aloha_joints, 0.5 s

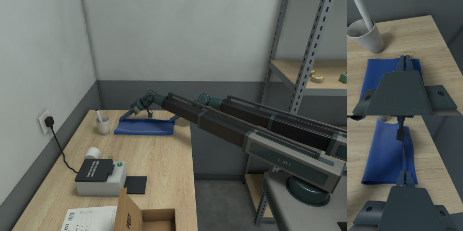R joints -53 220 225 31 -46 -40, 587 694 33, 12 77 -62, 99 -16 -1, 5. L joints 49 213 213 -40 -52 53, 596 985 34, 2 79 -61, 100 -3 -1, 3. Torso joints 593. Camera -551 663 766, 85 1 -53, 2 -100 0
[0.858, 0.213, 0.213, -0.691, -0.913, 0.919, 0.04, -0.929, 0.220, 0.225, 0.532, -0.801, -0.697, 0.06, 0.593]

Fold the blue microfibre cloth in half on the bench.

[0.845, 0.218, 0.218, -0.693, -0.916, 0.922, 0.00, -0.916, 0.224, 0.229, 0.539, -0.806, -0.709, 0.09, 0.592]
